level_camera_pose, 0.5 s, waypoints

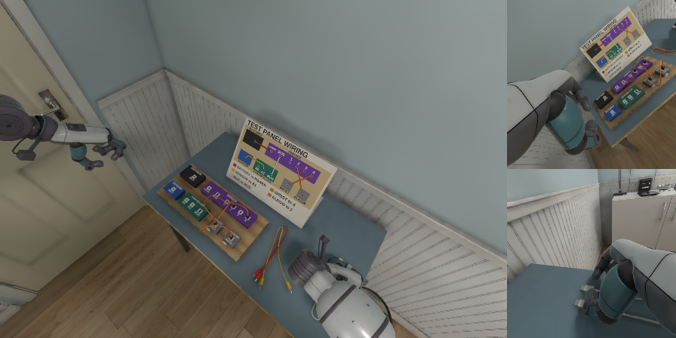R 371 881 228, 42 78 46, 77 -4 -63, 10, tips 25 37 133, 26 80 135, 9 55 94. L -432 575 454, 0 100 0, -77 0 -64, 10, tips 25 -37 134, 26 -80 135, 9 -54 93. Base. Camera 910, 3 80 61, 100 -3 0
R593720307542578546577496437010t500500500i500500500m500500500 L392644364500600500423500436010t500500500i500500500m500500500 B500500500

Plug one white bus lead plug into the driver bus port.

R595723308542578546577496436011 Li499499500
